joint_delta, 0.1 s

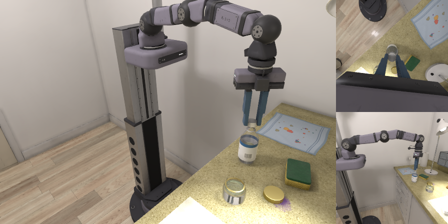R joints 10 71 29 0 79 -142, 646 -107 164, 0 0 -100, 75 67 0, 29. Torso joints 992. Camera 913 -699 553, -65 58 -49, 69 72 -5

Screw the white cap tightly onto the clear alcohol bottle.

R500503504500494410490
